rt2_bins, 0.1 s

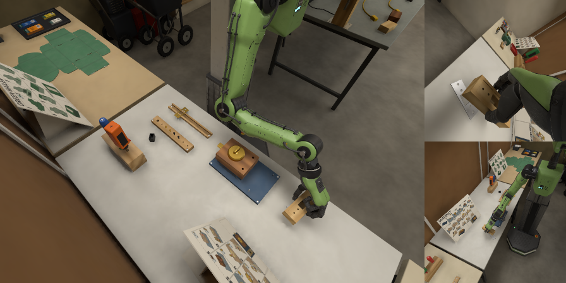R 499 -356 85, -4 -31 -95, 99 -14 1, 44, tips 15 14 124, 24 73 125, 6 73 125, -10 43 56. Base. Camera 414 -723 806, -36 40 -84, 74 68 1

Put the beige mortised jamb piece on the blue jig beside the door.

0 116 128 127 128 128 128 176 128 128 128 128 128 128 128 128 128 128 128 128 128 128 128
